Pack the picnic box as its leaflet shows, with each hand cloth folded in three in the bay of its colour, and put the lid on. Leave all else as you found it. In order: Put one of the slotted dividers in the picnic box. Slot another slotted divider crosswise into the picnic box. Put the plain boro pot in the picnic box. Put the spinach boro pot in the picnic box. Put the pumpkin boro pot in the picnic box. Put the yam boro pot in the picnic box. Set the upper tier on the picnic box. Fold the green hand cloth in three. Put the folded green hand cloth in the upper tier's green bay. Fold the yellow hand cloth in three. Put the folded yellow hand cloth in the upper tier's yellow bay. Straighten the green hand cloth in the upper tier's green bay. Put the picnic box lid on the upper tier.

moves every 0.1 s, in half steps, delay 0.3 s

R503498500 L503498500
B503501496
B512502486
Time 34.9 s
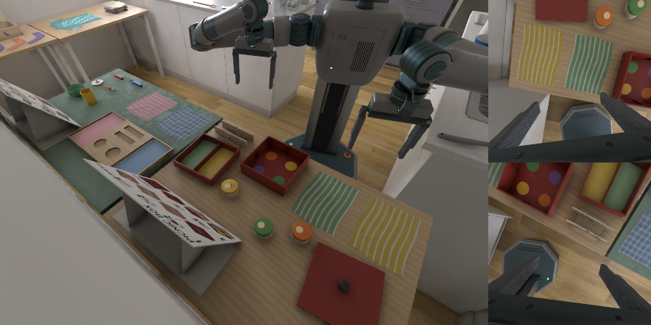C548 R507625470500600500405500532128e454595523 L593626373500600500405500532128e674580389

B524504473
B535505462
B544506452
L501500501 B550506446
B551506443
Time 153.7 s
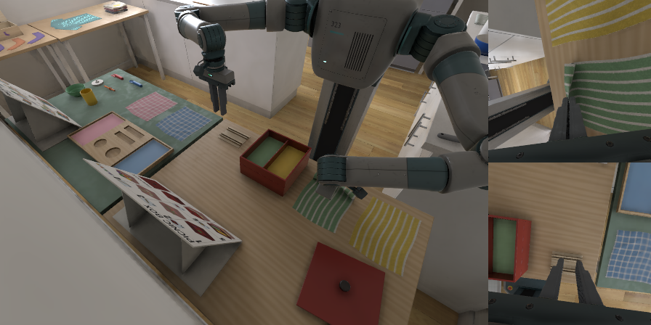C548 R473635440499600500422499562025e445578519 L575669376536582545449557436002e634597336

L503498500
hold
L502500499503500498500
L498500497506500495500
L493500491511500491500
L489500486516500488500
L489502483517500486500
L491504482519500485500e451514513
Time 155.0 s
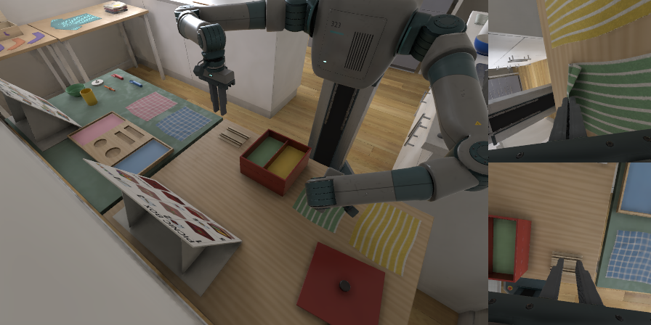C548 R473635440499600500422499562025e445578519 L572670372545569556457572446002e624600338

L490510487513502490500e440510524
L494506492508502494500
L496502495503500495500e465498514
L502502499
hold
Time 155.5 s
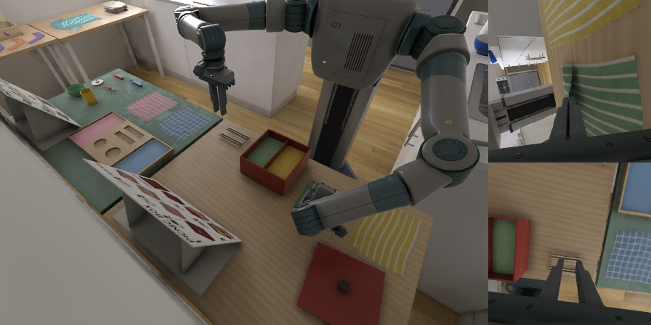C548 R473635440499600500422499562025e445578519 L569673368552555565466583457002e611601342

hold
hold
L501498502501500502515
L501496502501500502509e487492503
L500494500
L499492496500500500506
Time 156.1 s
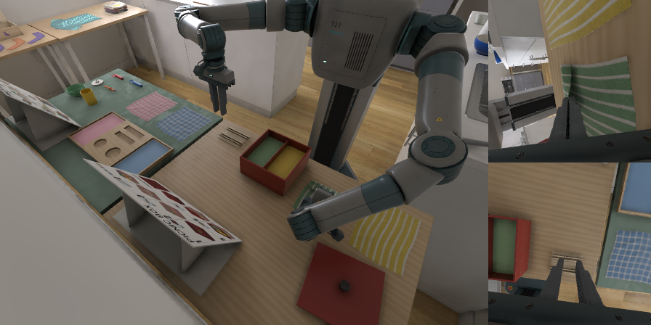C548 R473635440499600500422499562025e445578519 L569674368553553566468585458002e607601343

L495492494
L493492491500500500506e478492507
L491492489
L490490487498500501500
L485488484494500505500
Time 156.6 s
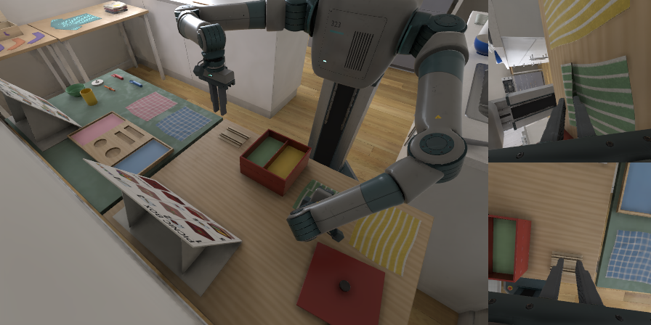C548 R473635440499600500422499562025e445578519 L568673367553553567467585458018e606599344

L482484476491500507503
L477482470487502510500
L477480467486502511500
L477482470484500512500
L482486474481500515500
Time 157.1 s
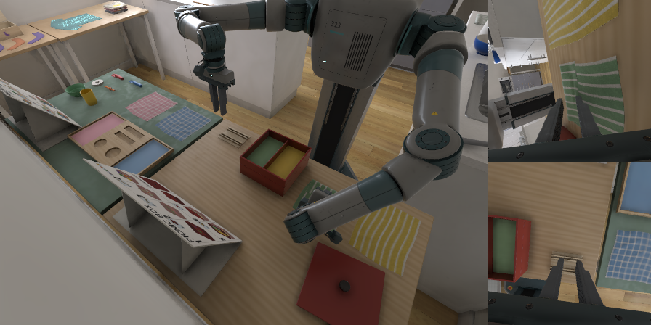C548 R473635440499600500422499562025e445578519 L565671364552556565466583456027e603596344

L486494478476500518500
L490498485472500522504
L493500488468500525500
L493500488470500526497
L493500488470500526500
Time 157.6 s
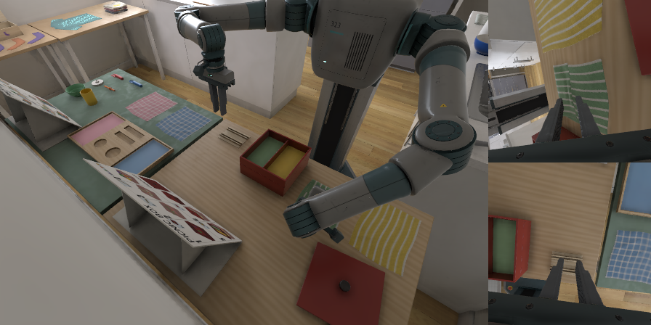C548 R473635440499600500422499562025e445578519 L560668357546569557458573446027e604589342

L492500486470500526500
L491500489468498525500e540460486
L490500487470498523500
L490498487471500525500
L490498487471500525500
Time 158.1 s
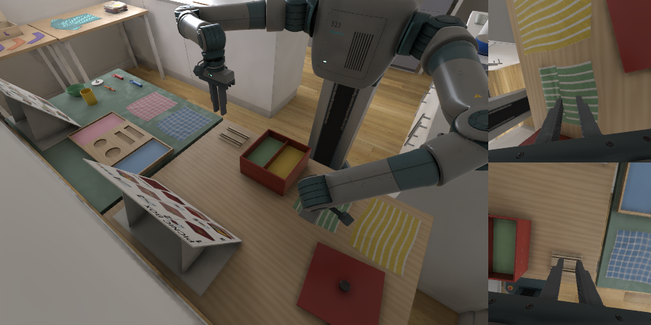C548 R473635440499600500422499562025e445578519 L557669354531587538446549432028e616579337

L490496487470500526500
L491496489470500523500
L493496491475500520500
L492498493481500518500
L495498494485500514500
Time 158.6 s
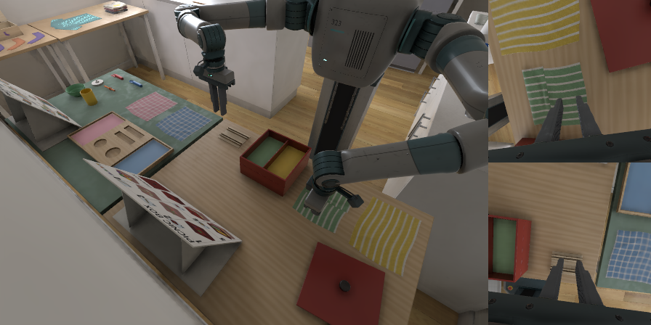C548 R473635440499600500422499562025e445577519 L555669351513598516439521423028e625571334

L498498494489500509500
hold
hold
hold
L501504502
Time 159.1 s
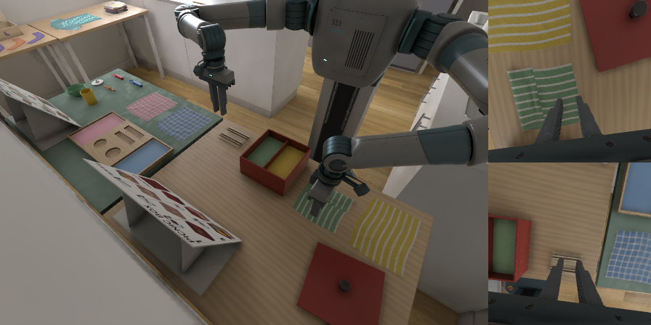C548 R473635440499600500422499562025e445577519 L553668349501600501438501422028e630569333

L503512500
L502522499
L502526499
L502530499
L503530500
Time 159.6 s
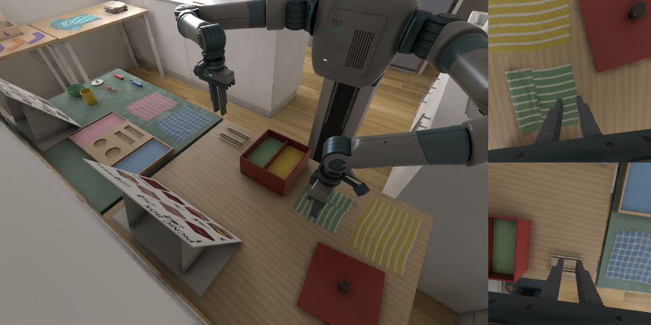C548 R473635440499600500422499562025e445577519 L553670349501600500438500422028e630569334

L503526500
L503520500
L503514500
L504510502
hold
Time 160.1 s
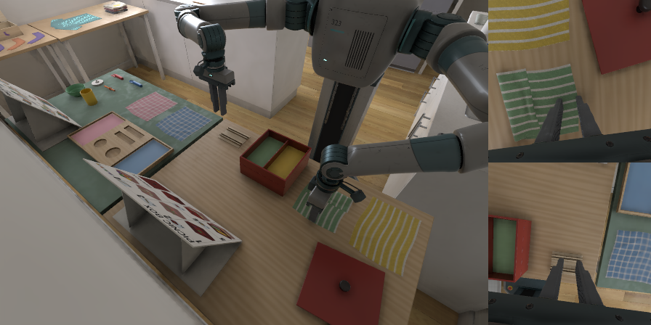C548 R473635440499600500422499562025e445577519 L553676348501600500438500422028e629573334

hold
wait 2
L501500502
L501502502
L501506502
L501506502
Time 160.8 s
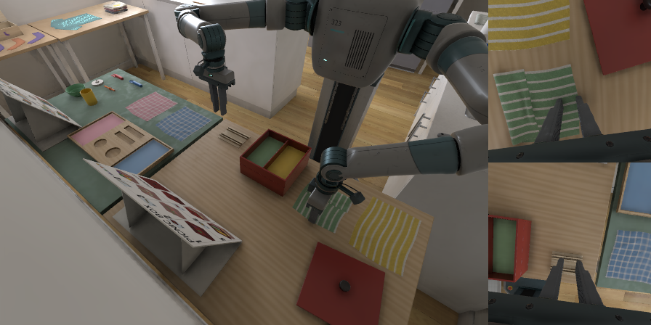C548 R473635440499600500422499562025e445577519 L553678349501600500438500422028e629575334

L503506500
hold
hold
L503506500500500500496
hold
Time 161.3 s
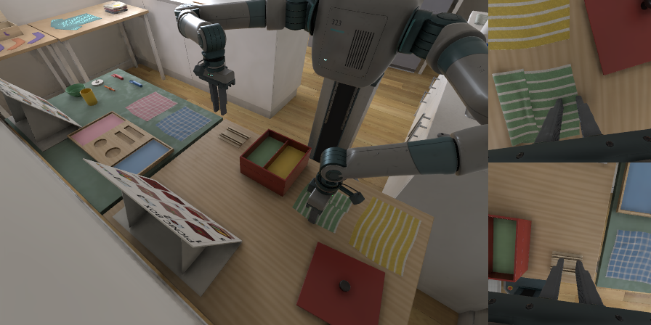C548 R473635440499600500422499562025e445577519 L553679349500600499438500422028e629575334

hold
L503504500
L503504500502500499497
hold
hold
hold
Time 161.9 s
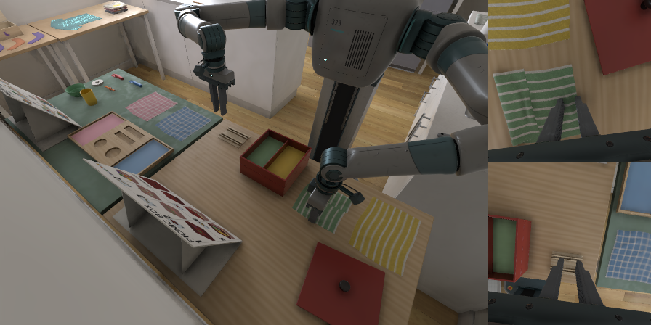C548 R473635440499600500422499562025e445577519 L553679349500600499438500422024e629575334

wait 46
L504504502500500500497
hold
L504504502500500500497
hold
L504506502500500500497
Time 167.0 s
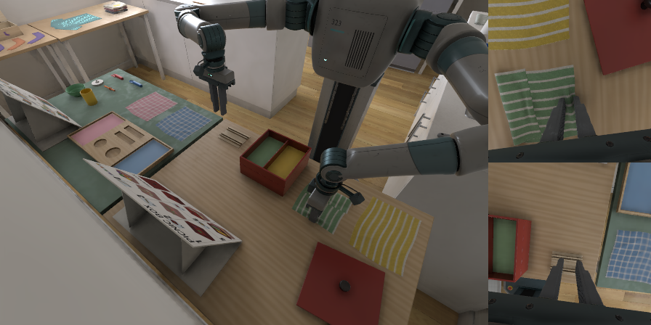C548 R473635440499600500422499562025e445577519 L553679349500600500438500422018e629575334

hold
L504504502500500500497
hold
L503504500502500499497
hold
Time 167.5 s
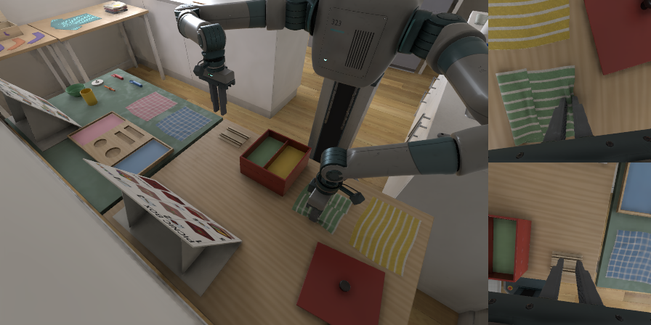C548 R473635440499600500422499562025e445577519 L553679349500600499438499422009e629575334

hold
hold
L504506502500500500497
hold
L504504502
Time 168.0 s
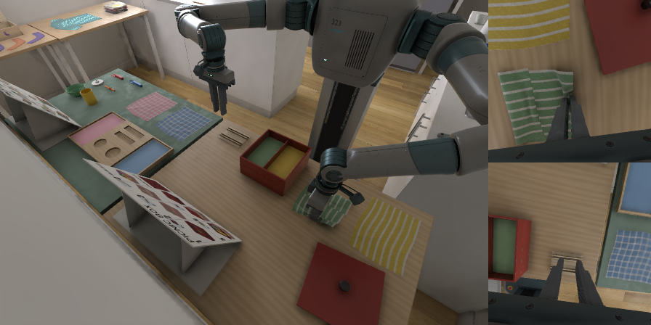C548 R473635440499600500422499562025e445577519 L553679349500600500438500422006e629575334

hold
hold
L504504502500500500504
hold
L503504500500500500504
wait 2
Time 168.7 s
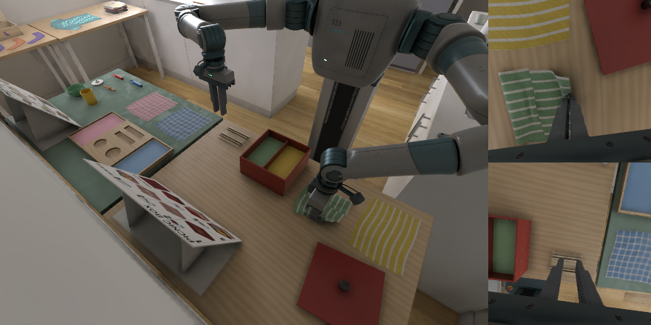C548 R473635440499600500422499562025e445577519 L553679349500600500438500422005e629575334

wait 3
L504498502498500501500
L505494503497500502500
L507484505492502506500
L509474508489502509500
L511468511486502511500
L514466515484500512500
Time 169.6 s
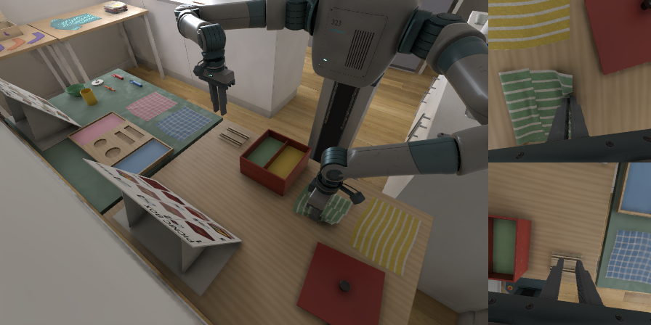C548 R473635440499600500422499562025e445577519 L553679349500600499438499422005e630575334

L515468516484500512500
L518470519484500512500
L520474522486500511500
L523476523484500512500
L525480526484500512500
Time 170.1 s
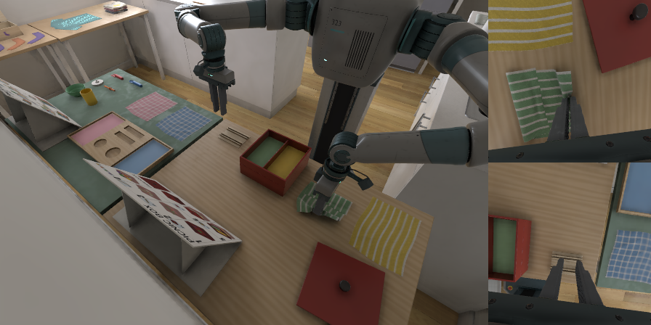C548 R473635440499600500422499562025e445577519 L555672351491599488438485423005e635571333

L525484529484500512500
L525490529484500512500
L524494527484500512500e506514501
L522498528484500512500
L522500528484500512500
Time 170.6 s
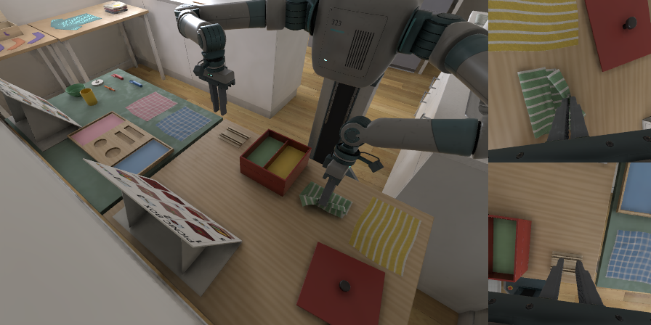C548 R473635440499600500422499562025e445577519 L560667356482596477440470426005e640571332

L521504530484500512500
L521508530484500512500
L521512530487500513500
L521514527489500511500
L521516527489500509500
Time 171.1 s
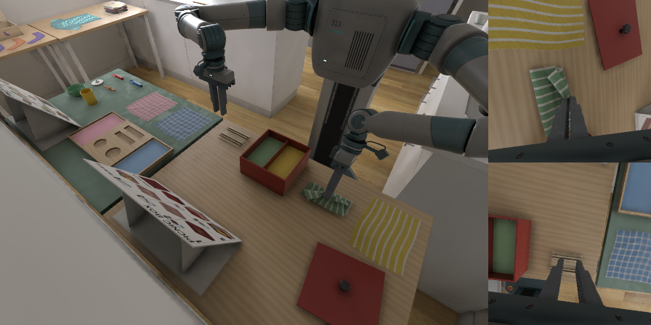C548 R473635440499600500422499562025e445577519 L565667362473590465444456430005e642576332

L520516525489500509500
L517516522491500507500
L515512516492500506500
L511510511e492518503
L509506508497500502500
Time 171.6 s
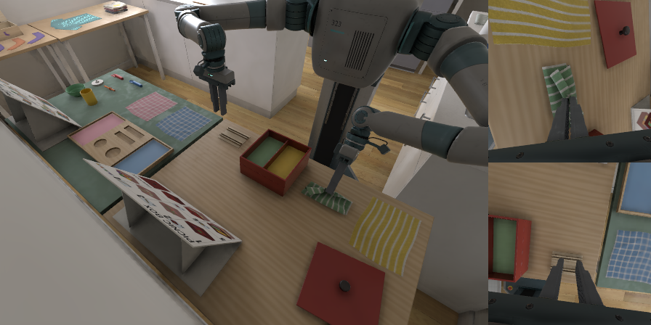C548 R473635440499600500422499562025e445577519 L569670368466584457448445435005e640586333

hold
L502500503
hold
hold
hold
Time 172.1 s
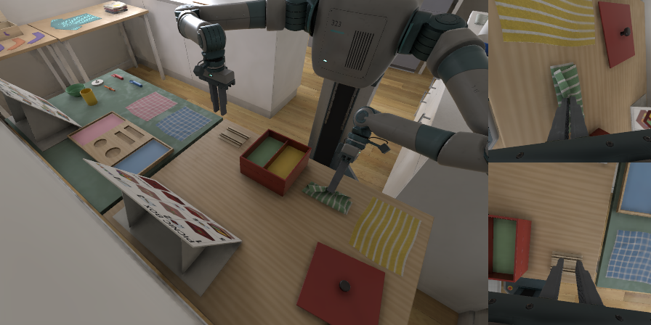C548 R473635440499600500422499562025e445577519 L571673371463581454449441437005e639591334

L502498499498500501500
L498498501497500502500e487492500
L492500506497500505500e429446500
L493498501492500506500e365390506
Re500502497 L497496492492500503500e348370517
L501492489493498501504e372388524
L504492492e419432523
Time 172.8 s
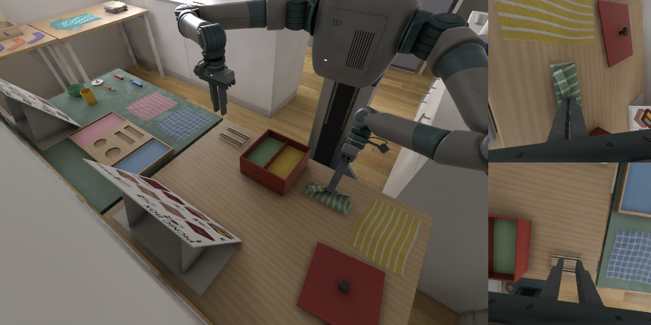C548 R474635440499600500422499562025e445577519 L570673371461579453451439438002e636589334

L503494495497496500500
L500496497496498501500
L498496497494498502500e479504509
hold
L499496498496500501500
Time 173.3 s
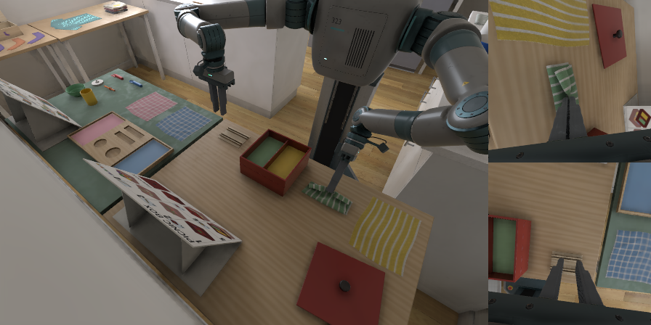C548 R473635440499600500422499562025e445577519 L570672369461576449452435440002e612569338

hold
hold
hold
L502500503503498498514e511496494
L504500505506498495510
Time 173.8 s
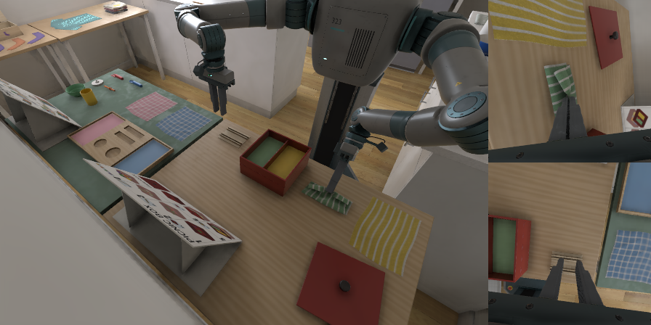C548 R473635440499600500422499562025e445577519 L569671369460574446453433442002e609570339

L508498507513500490500e543488487
Re500504497 L510498510517500486511e559486482
L513496513520500487500e562484482
L513494513520500487513e549476487
L513490513517500486500e540472489
L509482511517500486503e539468492
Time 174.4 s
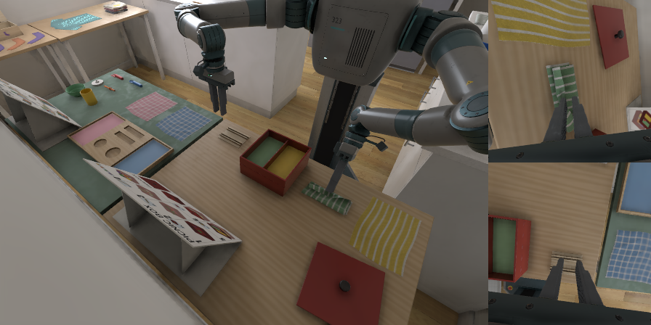C548 R473635440499600500422499562025e445577519 L570672370465580451450440438014e614569337

L509480511520500484500e545470493
L506476508522500483500e549468492
L502476503524498482500e549474492
L498482497526498482500e549482495
L492484493526498482500e542490495
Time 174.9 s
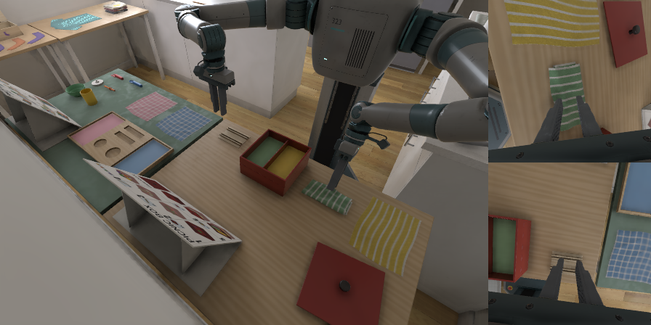C548 R473635440499600500422499562025e445577519 L572669373474589463444455430030e624563335

L490486490526500482504e533496497
L490486490525500480500
L491488489525500480500
L490490487524500482500
L489490486525500483505
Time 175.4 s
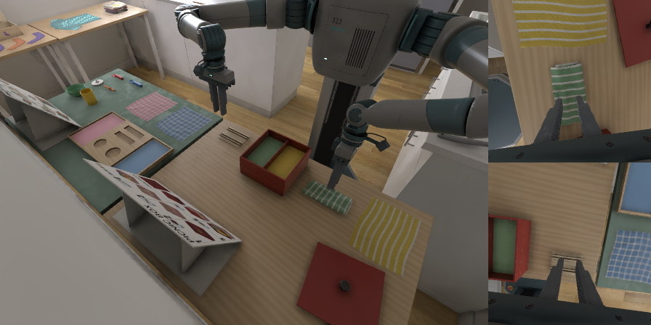C548 R473635440499600500422499562025e445577519 L571665372488597481440478423030e634559334

L491490489522500486500
L495490491517498486497
L499492496511500491500
L500494497508500494500
hold
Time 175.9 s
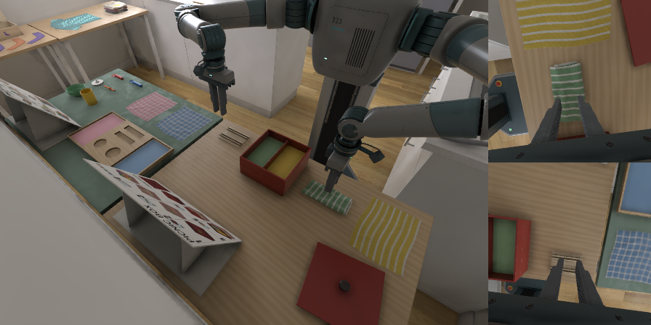C548 R473635440499600500422499562025e445577519 L568663369503600500438501421035e634557334

hold
hold
hold
hold
L501500502500504500500
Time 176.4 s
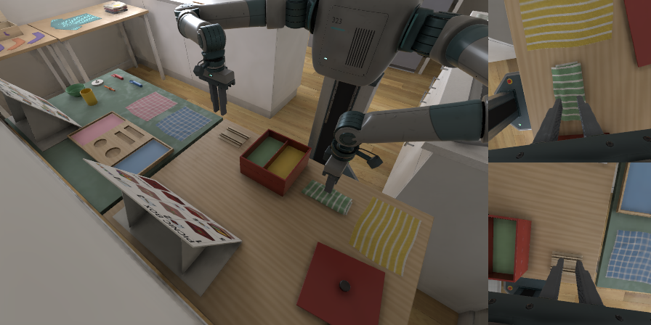C548 R473635440499600500422499562025e445577519 L568662368507600506439509421032e633557334

L503502500500512500505
L503504500500522503500
L504506499500532503503
L504506499500540503500
L504508499500542503500
L503506500500544503500
L503506500501544504500e496500501
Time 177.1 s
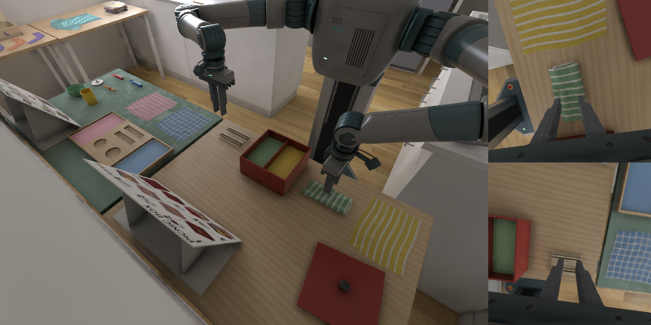C548 R473635440499600500422499562025e445577519 L568663368507600505430509429037e633557334

L501506502501544504500
L502506503500544503503
L502506503500544503500
L501506502500544503500
L503508500500544503500
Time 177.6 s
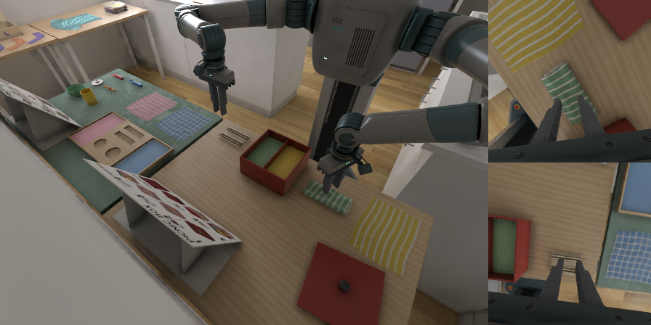C548 R473635440499600500422499562025e445577519 L568665368506600503410507456035e632558334

L503508500500544503500
L504510502500544503500
L504510502502544503504
L504510502502544503500e498502501
L501508502500544503500
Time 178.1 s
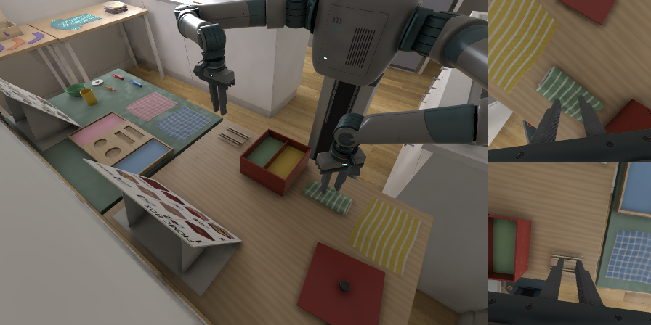C548 R473635440499600500422499562025e445577519 L568667368505600501401505489038e632559334

L501506502500544503500
L502506503500544503500
L502506503501544504500
L502508503501544504503
L501508502500544503500
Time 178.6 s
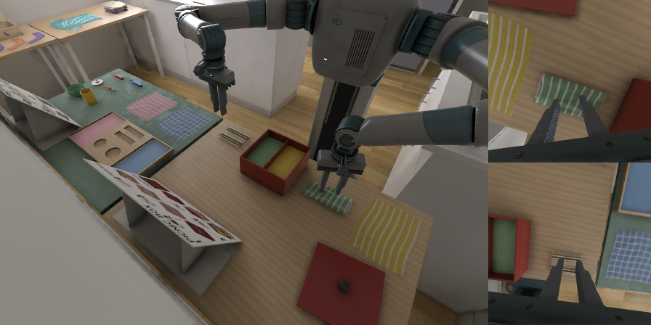C548 R473635440499600500422499562025e445577519 L569669368503600500403503524042e632559334

L503508500500542503500
L503514500500532503500e493504501
L504522502500520503500
L504526502e494522499
L504526502500504500500e503534498
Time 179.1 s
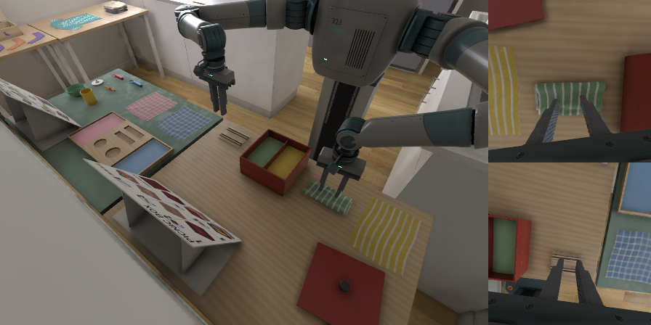C548 R473635440499600500422499562025e445577519 L569671369500600500416500555045e633560334

L500516500e506536498
L501510502
Le504522499
hold
L503500500
